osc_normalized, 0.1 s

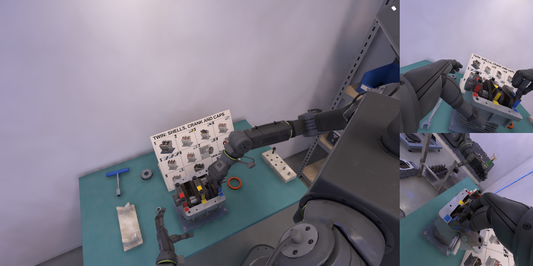R 402 -4 223, 0 0 -100, 30 96 0, 0, tips 6 30 105, 18 49 106, 5 38 63, -8 34 56, -17 34 50. L 416 206 226, 13 -92 -36, -98 -7 -20, 81, tips 12 25 95, 18 -104 95, 3 -104 96, -10 -104 93, -24 -101 75. Base. Camera 138 363 976, 48 -50 -72, -75 -66 -4

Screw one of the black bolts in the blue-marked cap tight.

[0.000, 0.000, 0.000, 0.000, 0.000, 0.000, 0.99, 0.000, 0.000, 0.000, 0.000, 0.000, 0.000, 0.000, 0.000, 0.000, 0.000, 0.000, 0.000, 0.000, 0.000, 0.000, 0.000, 0.000, 0.000, 0.000, 0.000, 0.000, -1.00, 0.000, 0.000, 0.000, 0.000, 0.000, 0.000, 0.000, 0.000, 0.000, 0.000, 0.000, 0.000, 0.000, 0.000, 0.000, 0.000, 0.000, 0.000]
